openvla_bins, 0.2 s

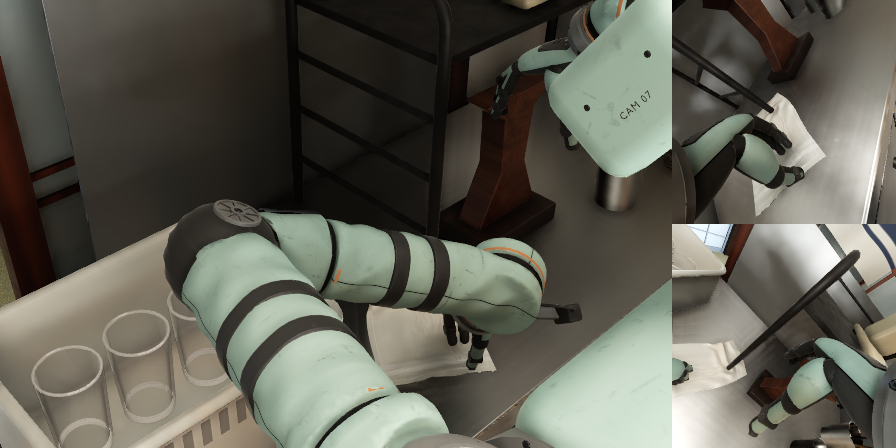R 218 -109 981, 1 81 59, -67 -43 60, 81, tips 13 -10 103, 18 89 104, 3 90 105. L 151 143 1032, 1 81 59, 22 57 -79, 28, tips 13 -19 105, 18 -60 105, 3 -60 105. Camera 1604, -1 -81 -59

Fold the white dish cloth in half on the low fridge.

128 128 128 128 128 128 255 128 128 128 128 128 128 128 128 128 128 133 132 128 128 128 89 128 128 128 128 128 128 128 128 128
